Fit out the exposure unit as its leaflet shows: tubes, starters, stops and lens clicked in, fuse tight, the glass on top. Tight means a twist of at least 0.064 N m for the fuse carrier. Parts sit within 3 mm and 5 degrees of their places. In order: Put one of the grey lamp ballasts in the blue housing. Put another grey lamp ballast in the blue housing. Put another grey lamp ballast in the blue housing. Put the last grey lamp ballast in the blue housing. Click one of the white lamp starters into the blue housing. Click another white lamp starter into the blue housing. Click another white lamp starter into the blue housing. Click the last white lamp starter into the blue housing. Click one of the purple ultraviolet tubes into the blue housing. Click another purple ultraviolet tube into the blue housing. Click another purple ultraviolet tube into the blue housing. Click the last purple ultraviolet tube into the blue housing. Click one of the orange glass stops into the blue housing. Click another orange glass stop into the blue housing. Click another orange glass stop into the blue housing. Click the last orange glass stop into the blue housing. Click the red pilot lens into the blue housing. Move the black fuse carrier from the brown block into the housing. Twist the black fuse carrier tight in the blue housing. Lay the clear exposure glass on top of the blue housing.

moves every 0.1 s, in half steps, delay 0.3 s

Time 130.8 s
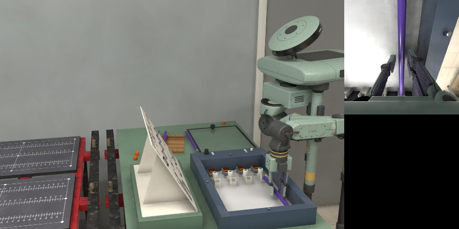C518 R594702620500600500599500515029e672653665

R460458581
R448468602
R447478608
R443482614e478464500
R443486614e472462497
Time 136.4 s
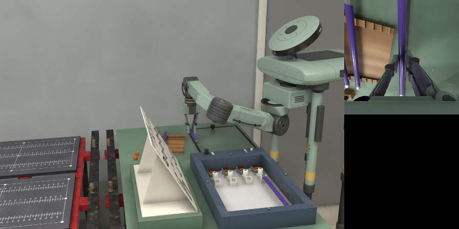C518 R520695773500600500599500516015e546642687

R514460462
R527454431
R538462404
R545470387
R546478381500500498500
R546486379500500498500
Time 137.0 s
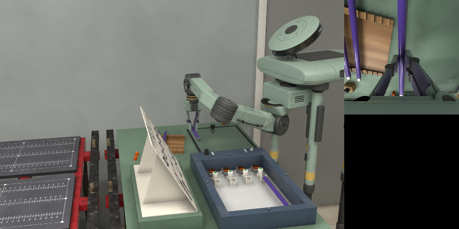C518 R523689766499600501599500516015e552640681

R546492377500500498500e619516423
R546494379e628510435
R546494377500500498500e641504447
R547496374e655490464
R548498376500502500500e652496476
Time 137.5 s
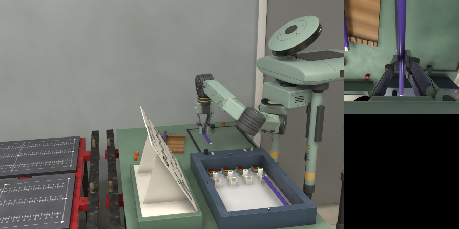C518 R536683731499600502599501516015e585646654

R550498376502502500500e646500491
R548498376e637498504
R546498377e622496514
R546500379e609492523
R546502377500500500500e593502523
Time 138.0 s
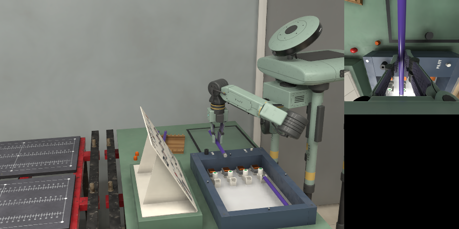C518 R547682702499600503599501515015e618646648

R547502373e583496528
R545502375e565500524
R546504377500500498500e551494523
R544508377e538492520
R544510377e527504511
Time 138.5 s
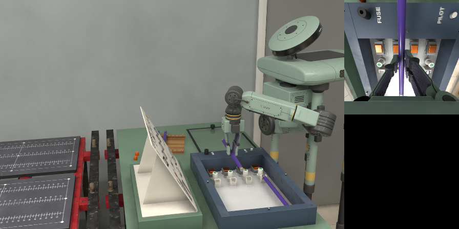C518 R559682669499600505599500515015e646646653

R544512381498500500500e519514504
R542516383500500500500e513494509
R538522396e505490506
R531526414e500504498
R519534446
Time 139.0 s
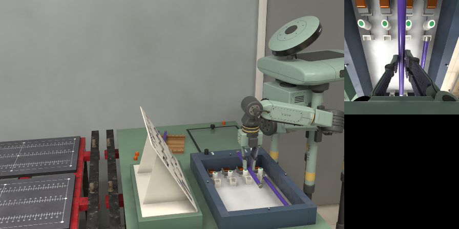C518 R571684636499600506599500515015e655647657

R507536475
R499528492
R498518498
R498510500
R500504500
